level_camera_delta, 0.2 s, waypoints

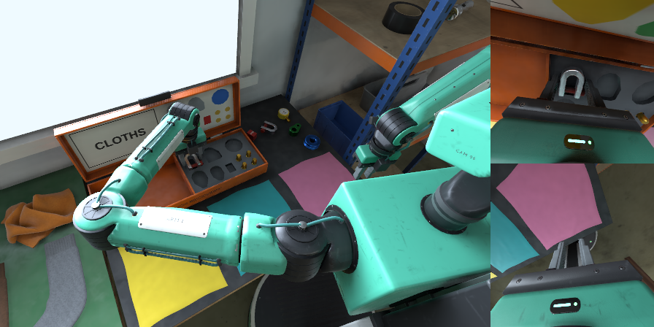R 405 675 478, 0 100 0, 98 0 19, 27. L -146 788 601, 1 100 0, 87 0 50, 53. Base. Camera 842, 5 80 60, 100 -6 0

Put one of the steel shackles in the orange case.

R500500500 L500501500500500501508 B500500500
